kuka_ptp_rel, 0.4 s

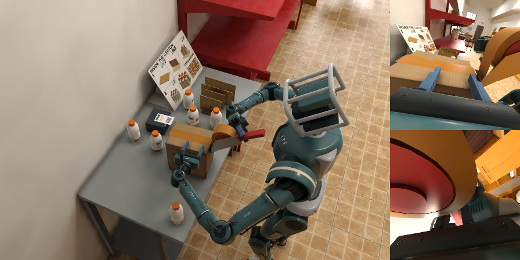R joints 51 37 -65 112 -15 56 -151, 286 30 1205, -52 80 29, -54 -5 -84, 23. L joints 53 49 -59 90 -34 54 -82, 497 90 1106, 5 -99 -14, -100 -5 0, 66. Torso joints 483. Base. Camera 107 982 2432, 25 -58 -78, -92 -39 -1

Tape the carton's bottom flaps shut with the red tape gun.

R: PTP_REL {A1 -0.89, A2 -0.13, A3 -0.30, A4 -0.36, A5 -0.53, A6 0.38, A7 -0.78}
R: GRIP(0.4)
